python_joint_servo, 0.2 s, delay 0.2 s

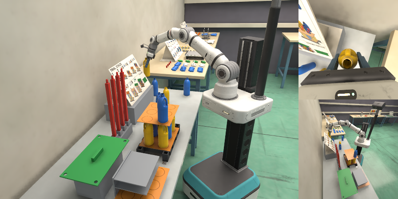R joints 84 57 52 21 59 116, 205 -757 290, 33 -19 -93, -49 -87 0, 54. Torso joints 549. Base. Camera 1151 886 868, -45 -78 -43, -85 52 -5
arm.servo_j([1.469, 0.996, 0.914, 0.364, 1.027, 2.029])
arm.gripper.move(0.054)
torso.move(0.549)
base.move(0.000, 0.000, 0.000)

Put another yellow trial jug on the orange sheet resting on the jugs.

arm.servo_j([1.508, 0.796, 1.222, 0.423, 1.039, 1.700])
arm.gripper.move(0.050)
